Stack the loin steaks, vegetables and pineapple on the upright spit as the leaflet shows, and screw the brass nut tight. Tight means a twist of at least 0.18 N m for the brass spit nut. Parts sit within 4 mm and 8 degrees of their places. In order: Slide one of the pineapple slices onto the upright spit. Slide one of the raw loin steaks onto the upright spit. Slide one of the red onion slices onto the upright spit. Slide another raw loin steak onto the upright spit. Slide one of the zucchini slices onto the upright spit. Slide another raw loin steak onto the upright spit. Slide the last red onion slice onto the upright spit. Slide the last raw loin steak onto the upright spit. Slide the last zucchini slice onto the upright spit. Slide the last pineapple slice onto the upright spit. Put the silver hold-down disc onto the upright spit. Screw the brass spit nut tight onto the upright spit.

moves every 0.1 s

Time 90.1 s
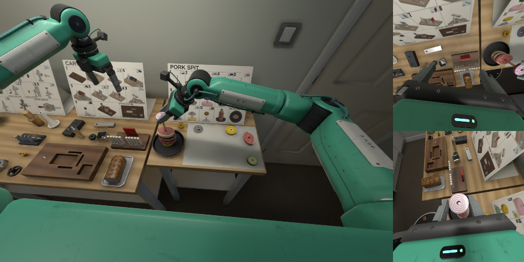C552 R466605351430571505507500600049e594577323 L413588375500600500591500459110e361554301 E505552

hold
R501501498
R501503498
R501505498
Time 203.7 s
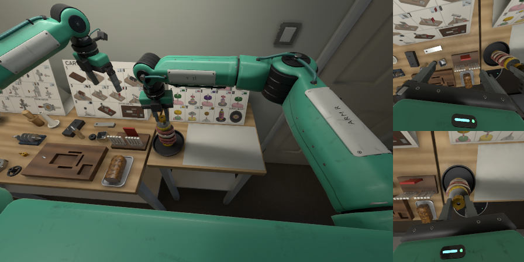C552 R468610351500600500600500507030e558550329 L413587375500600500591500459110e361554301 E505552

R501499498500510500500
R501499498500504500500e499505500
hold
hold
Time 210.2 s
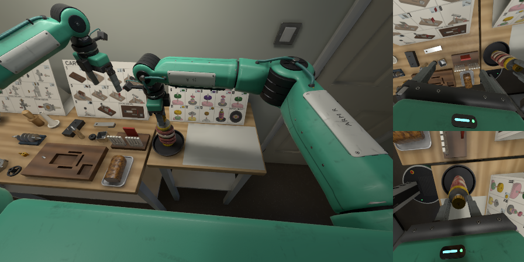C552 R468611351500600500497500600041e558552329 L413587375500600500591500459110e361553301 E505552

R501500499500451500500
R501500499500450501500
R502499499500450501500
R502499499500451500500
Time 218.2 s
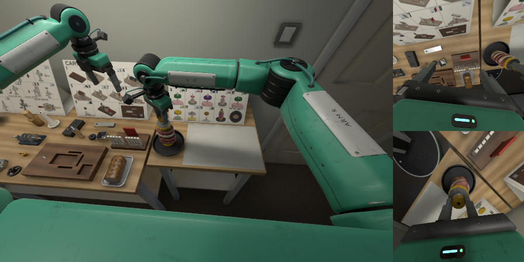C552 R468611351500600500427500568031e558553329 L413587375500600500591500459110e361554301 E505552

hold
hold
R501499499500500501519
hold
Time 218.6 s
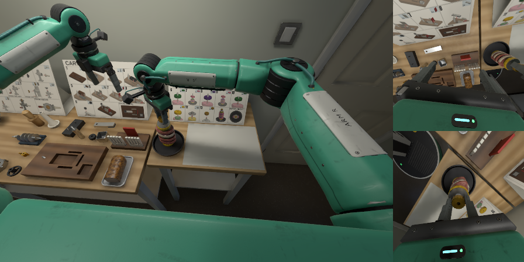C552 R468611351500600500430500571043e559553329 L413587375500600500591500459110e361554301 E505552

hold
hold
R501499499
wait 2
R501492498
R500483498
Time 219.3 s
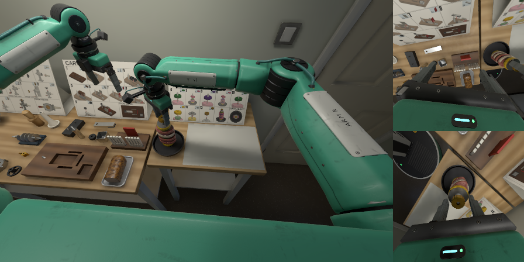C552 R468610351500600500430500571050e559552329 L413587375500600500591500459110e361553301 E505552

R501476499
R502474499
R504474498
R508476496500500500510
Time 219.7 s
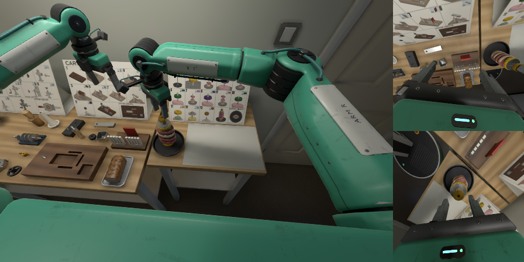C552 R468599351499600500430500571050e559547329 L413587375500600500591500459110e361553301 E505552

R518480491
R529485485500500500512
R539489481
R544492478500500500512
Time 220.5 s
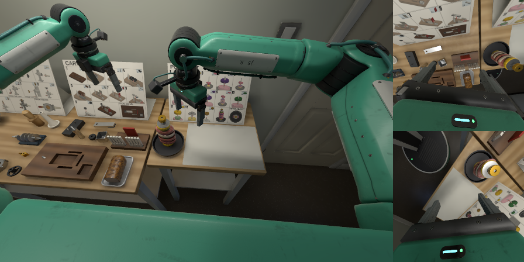C552 R498590337500600500430500571096e591542326 L413587375500600500591500459110e361554301 E505552

R542495478500500500500
R538496480499500499504
R528497485
R518498491
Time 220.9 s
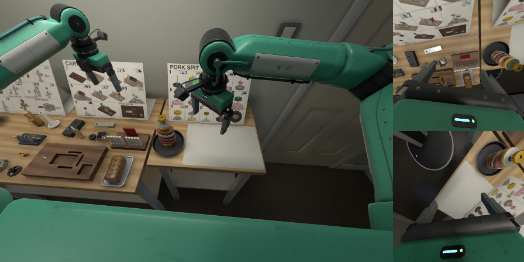C552 R512589329500600500430500571110e606542320 L413587375500600500591500459110e361554301 E505552

R509499496500500500500
hold
hold
R501499498
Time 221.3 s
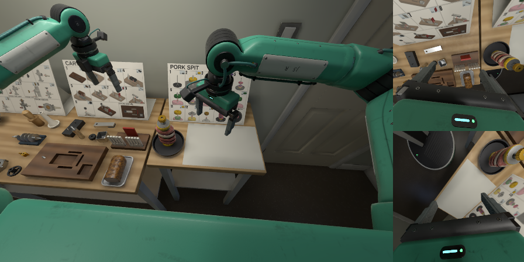C552 R516589328500600500430500571110e608542319 L413587375500600500591500459110e361554301 E505552

hold
hold
hold
hold
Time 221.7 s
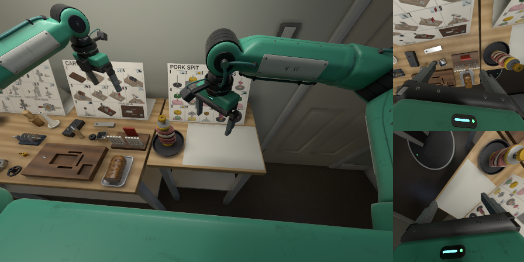C552 R516588328500600500430500571110e608542319 L413587375500600500591500459110e361554301 E505552

hold
hold
hold
hold
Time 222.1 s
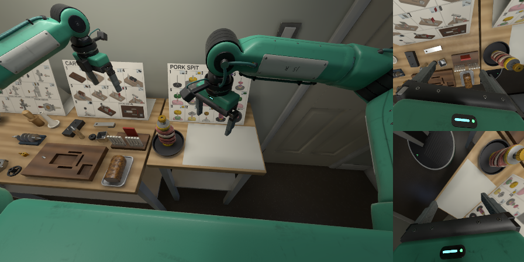C552 R516588328500600500430500571110e608542319 L413587375500600500591500459110e361554301 E505552

done
